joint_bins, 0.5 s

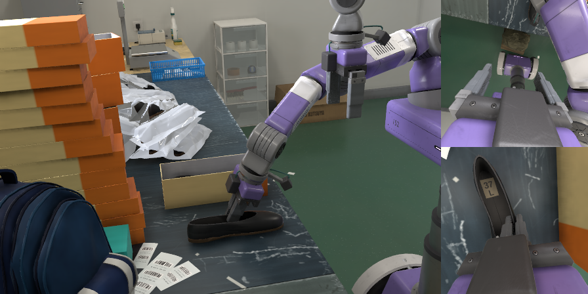R joints -9 96 31 35 -84 61 48, 651 21 32, 34 -22 -91, 1 -97 24, 10. L joints -18 21 -1 108 -22 59 30, 416 107 316, 0 0 -100, 0 -100 0, 94. Torso joints 257. Camera 817 971 613, -14 -91 -38, -98 17 -6

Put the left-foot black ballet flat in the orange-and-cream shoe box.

120 100 124 150 134 151 130 0 128 128 128 128 128 128 128 255 128
